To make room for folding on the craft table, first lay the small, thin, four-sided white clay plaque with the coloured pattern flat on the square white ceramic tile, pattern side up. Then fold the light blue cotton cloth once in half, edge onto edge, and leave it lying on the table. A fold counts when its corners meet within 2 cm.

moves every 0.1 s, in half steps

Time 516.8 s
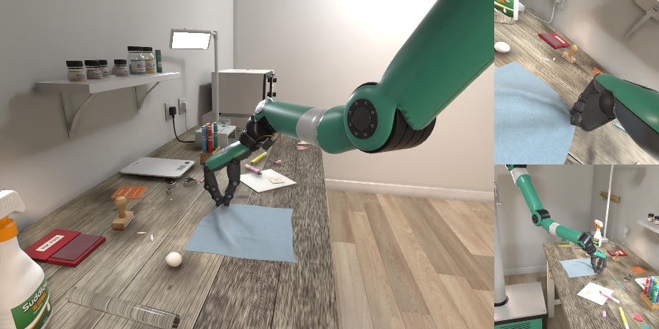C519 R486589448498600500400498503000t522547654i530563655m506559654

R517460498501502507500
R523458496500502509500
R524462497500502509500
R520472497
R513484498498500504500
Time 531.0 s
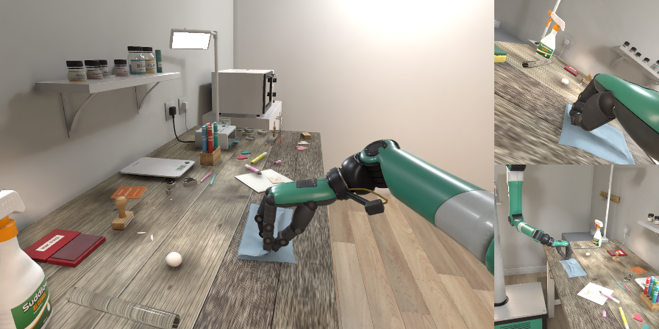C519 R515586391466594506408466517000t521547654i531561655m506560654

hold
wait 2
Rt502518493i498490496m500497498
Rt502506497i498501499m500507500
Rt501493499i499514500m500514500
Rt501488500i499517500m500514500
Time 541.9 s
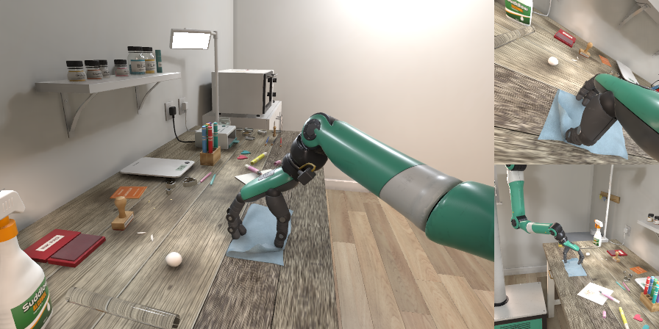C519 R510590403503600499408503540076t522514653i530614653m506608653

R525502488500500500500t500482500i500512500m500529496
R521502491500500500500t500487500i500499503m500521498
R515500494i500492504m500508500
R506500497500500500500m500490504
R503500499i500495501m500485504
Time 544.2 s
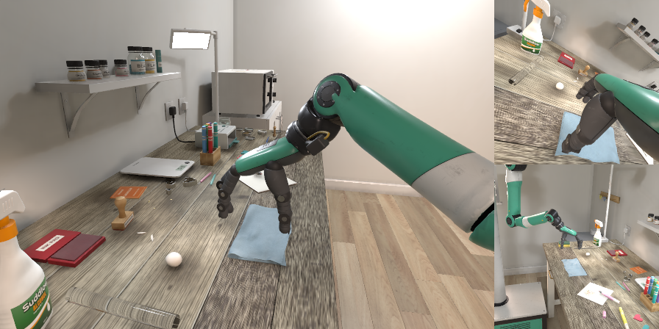C519 R505567385495600503409494540104t521496654i530620655m506620654

R463444434503498511500
R465450442501498510500
R471458452502500508500
R480470466502500505500
R487482477500500504500
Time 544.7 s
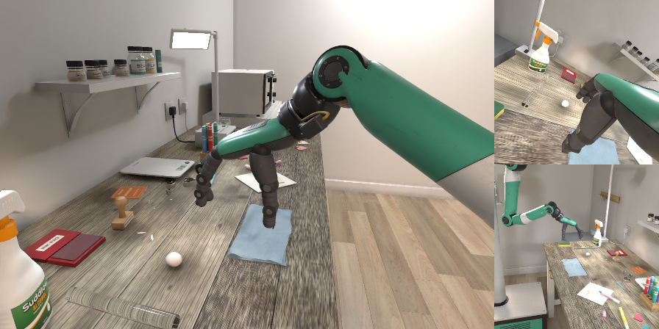C519 R497556373489599506409487540104t521495654i530620655m506620654

hold
hold
R500500500
hold
hold
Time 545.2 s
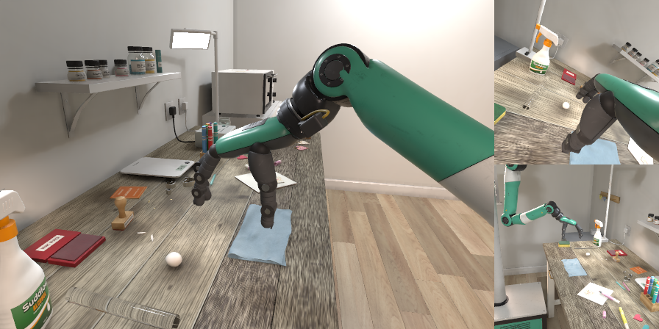C519 R496555371487599506409486540104t521496654i530620655m506620654

hold
hold
hold
hold
hold
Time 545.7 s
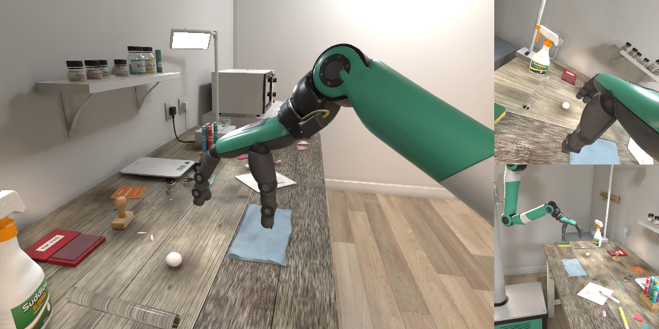C519 R496555371487599506409486540104t521496654i530620655m506620654

done
